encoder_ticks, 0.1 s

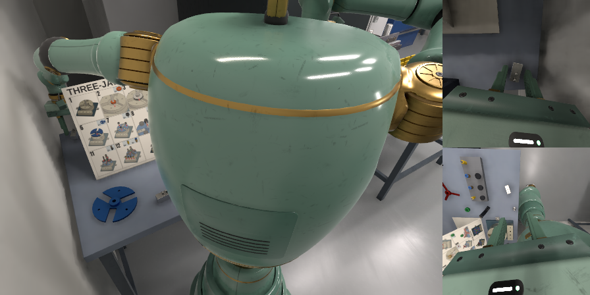R joints 104 24 -83 123 -115 116 90, 312 -57 322, 0 -1 -100, -48 -88 1, 43. L joints 64 77 -116 37 153 -76 2, 209 732 33, -17 -10 -98, -54 84 1, 34. Torso joints 416. Base. Camera -406 -54 685, 71 23 -67, 30 -95 0
3230,2323,1105,3451,742,3370,3075,43,2772,2930,724,2472,3788,1178,2074,34,416,0,0,2048

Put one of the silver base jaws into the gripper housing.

3230,2323,1105,3452,742,3370,3075,43,2782,2936,722,2487,3771,1187,2082,0,416,0,0,2048
